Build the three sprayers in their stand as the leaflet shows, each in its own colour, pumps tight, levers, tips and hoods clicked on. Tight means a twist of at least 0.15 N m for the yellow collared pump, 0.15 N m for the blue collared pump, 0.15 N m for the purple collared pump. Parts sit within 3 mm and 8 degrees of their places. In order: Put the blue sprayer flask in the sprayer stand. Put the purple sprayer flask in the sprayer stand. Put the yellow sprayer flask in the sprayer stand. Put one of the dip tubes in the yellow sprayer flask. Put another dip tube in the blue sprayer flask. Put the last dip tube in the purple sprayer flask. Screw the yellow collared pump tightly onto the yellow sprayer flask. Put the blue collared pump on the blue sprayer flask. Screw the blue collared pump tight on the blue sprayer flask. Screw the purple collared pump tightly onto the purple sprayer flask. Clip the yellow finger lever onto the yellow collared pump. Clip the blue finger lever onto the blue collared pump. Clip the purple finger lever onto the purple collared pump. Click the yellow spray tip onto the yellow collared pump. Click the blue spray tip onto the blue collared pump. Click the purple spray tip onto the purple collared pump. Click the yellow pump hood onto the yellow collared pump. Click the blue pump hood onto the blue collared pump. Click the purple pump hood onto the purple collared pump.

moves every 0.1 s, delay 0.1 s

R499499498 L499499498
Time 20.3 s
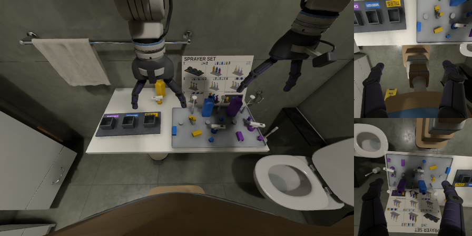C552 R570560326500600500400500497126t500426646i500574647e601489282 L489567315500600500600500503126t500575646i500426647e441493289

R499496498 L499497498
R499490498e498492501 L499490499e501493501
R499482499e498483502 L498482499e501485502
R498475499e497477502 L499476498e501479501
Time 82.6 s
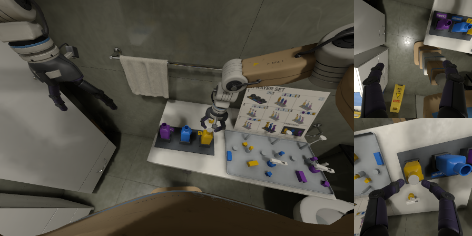C552 R545628334500600500408500539037t500473646i500526647e585528309 L436567314500600500600500503126t500575646i500426647e399487273

R542493498500515500500i500501500
R554498498500519500500
R561501498499522500500
R565502498499524500500
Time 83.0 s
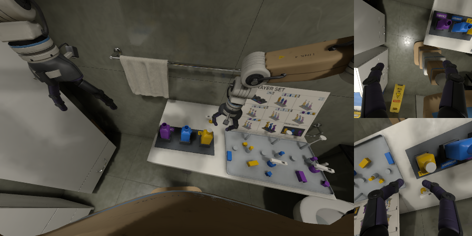C552 R561624334500600501418500557040t500471646i500528647e598525305 L436567314500600500600500503126t500575646i500426647e399487273

R565503498500524499500
R564503498500524499500
R564502498500524500500
R563502498500524500500
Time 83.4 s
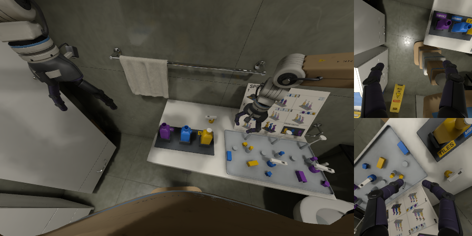C552 R588626333500600500443500582040t500471646i500528647e616528295 L436567314500600500600500503126t500575646i500426647e398487273

R563502498500523499500e522513481
R563502498500523499500
R564503498500524499500
R562502498500524499500
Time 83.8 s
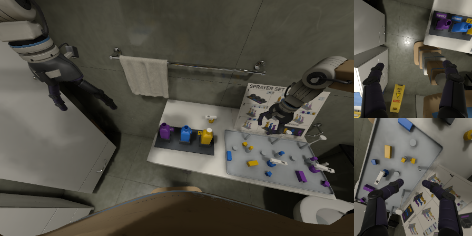C552 R616627333499600500475500597040t500471646i500528647e627533285 L435567314500600500600500503126t500575646i500426647e398487273

R560501498500523499500
R555501499501520498500
R544501499501516498500
R532500499500513499500
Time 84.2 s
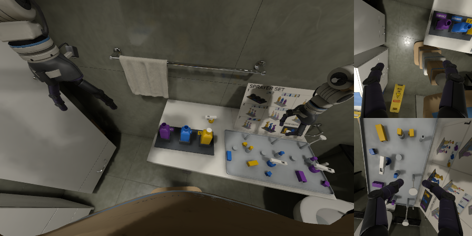C552 R642629332499600499508501600040t500471646i500528647e628537284 L435567314500600500600500503126t500575646i500426647e398487273

R517499500500507499500
R507498500
hold
hold
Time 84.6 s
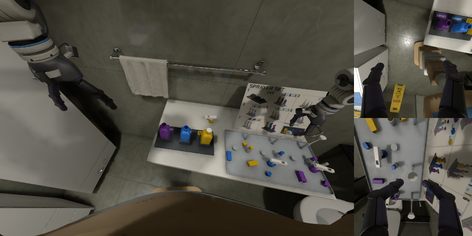C552 R651629332500600499520501598040t500471646i500528647e624540288 L435567314500600500600500503126t500575646i500426647e398487273

hold
hold
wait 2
R497498498
R495498498
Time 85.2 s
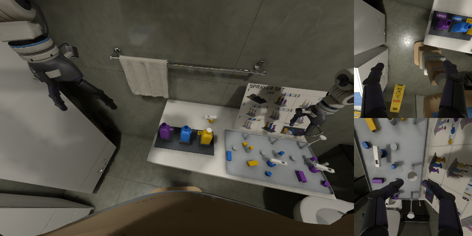C552 R652629332500600500520500598040t500471646i500528647e625540288 L435567314500600500600500503126t500575646i500426647e398487273

hold
hold
hold
R497505497500501500500
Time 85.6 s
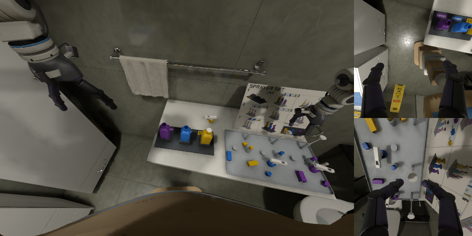C552 R651629332500600500520500598040t500471646i500528647e625540287 L435567314500600500600500503126t500575646i500426647e398487273

R496512496501501500500
R497515496
R498512497
R498507498
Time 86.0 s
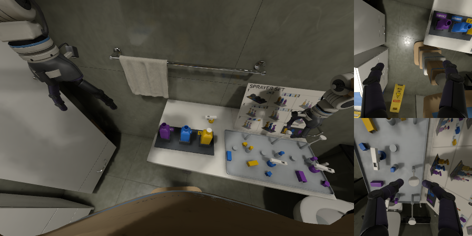C552 R650635332500600500521500598040t500471646i500528647e626542287 L435567314500600500600500503126t500575646i500426647e398487273

hold
R499498498
Rt500506500i500495500
hold
Rt500506500i500495500
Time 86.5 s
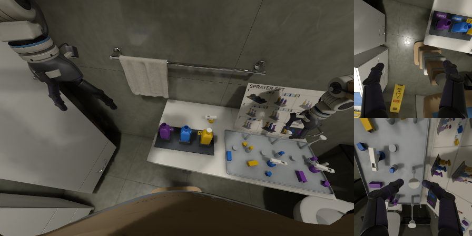C552 R650636332500600500521500598038t500472646i500527647e625543287 L435567314500600500600500503126t500575646i500426647e398487273

Rt500506500i500495500
Rt500506500i500495500
Rt500506500i500495500
Rt500502499i500498499
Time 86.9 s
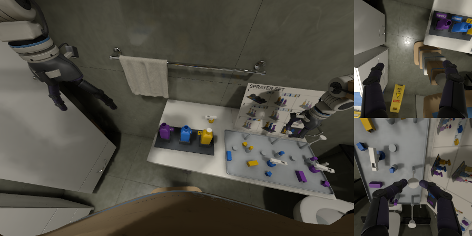C552 R650636332500600500521500598024t500480647i500521647e625543287 L435567314500600500600500503126t500575646i500426647e398487273

Rt500503498i500495498
Rt500504498i500493498
hold
Ri500494499
R498496498
